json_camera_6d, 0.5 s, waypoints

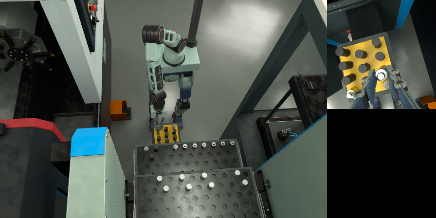R -30 116 1738, -1 68 73, -100 6 -7, 24. Base. Camera 1723, 4 -47 -88
{"arm": {"position": [-0.030, 0.116, 1.738], "rotation": [0.090, 0.732, -0.675, -0.996, 0.059, -0.069], "gripper": 0.024}, "base": [0.000, 0.000, 0.000]}

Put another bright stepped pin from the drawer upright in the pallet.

{"arm": {"position": [-0.033, 0.139, 1.783], "rotation": [0.091, 0.734, -0.673, -0.996, 0.053, -0.076], "gripper": 0.014}, "base": [0.000, 0.000, 0.000]}
